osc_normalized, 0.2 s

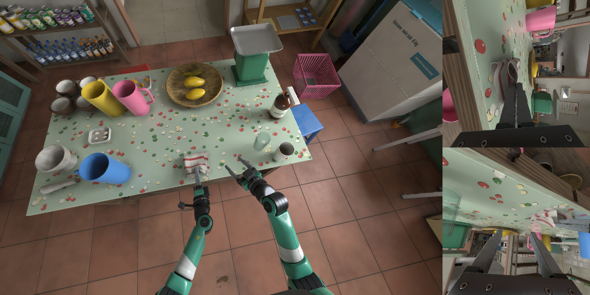R 412 -100 886, 77 34 -54, -40 92 0, 60. L 430 76 821, 95 4 -30, 30 1 95, 3. Base. Camera 255 -11 1525, 36 -7 -93, -19 -98 0

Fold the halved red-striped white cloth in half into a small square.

[0.000, 0.000, 0.000, 0.000, 0.000, 0.000, -0.50, 0.000, 0.000, 0.000, 0.000, 0.000, 0.000, 1.00, 0.000, 0.000, 0.000]
